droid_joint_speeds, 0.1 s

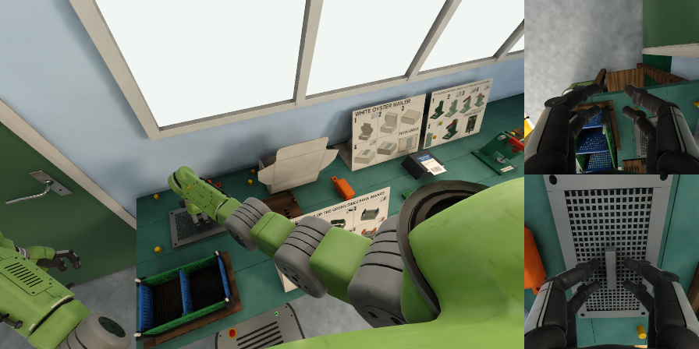R joints -30 39 9 32 151 96 2, 555 80 846, 0 0 -100, -100 1 0, 34, tips 19 -25 146, 18 25 147, -18 25 146, -18 -25 146. L joints 38 -14 69 58 119 149 -110, 406 454 1010, 0 0 -100, 98 -19 0, 34, tips 19 25 147, 18 -25 147, -18 -25 147, -18 25 147. Torso joints 820. Base. Head -20 53. Camera 103 -23 1658, 56 -21 -80, -34 -94 0

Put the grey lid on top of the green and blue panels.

[0.00, 0.23, -0.27, -0.21, 0.13, -0.32, 0.13, 0.73, 0.000, 0.000, 0.000, 0.000, 0.000, 0.000, 0.000, 0.000, 0.000, 0.000, 0.000, 0.000, 0.00, -0.02, 0.01, 0.01, 0.00, 0.01, -0.01, 0.73, 0.000, 0.000, 0.000, 0.000, 0.000, 0.000, 0.000, 0.000, 0.000, 0.000, 0.000, 0.000, 0.000, 0.000, 0.000, 0.00, 0.00, 0.00]
